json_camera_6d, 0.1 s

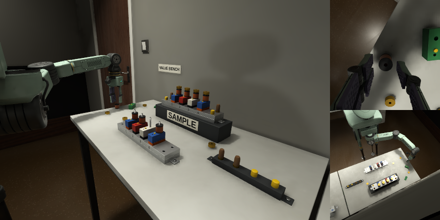R -306 -65 1036, -1 95 31, 94 12 -31, 40. Base. Camera 1175, 1 -95 -32
{"arm": {"position": [-0.306, -0.065, 1.036], "rotation": [0.327, -0.293, 0.898, 0.945, 0.116, -0.306], "gripper": 0.040}, "base": [0.000, 0.000, 0.000]}

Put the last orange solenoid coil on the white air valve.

{"arm": {"position": [-0.307, -0.048, 1.039], "rotation": [0.327, -0.292, 0.899, 0.945, 0.116, -0.306], "gripper": 0.040}, "base": [0.000, 0.000, 0.000]}
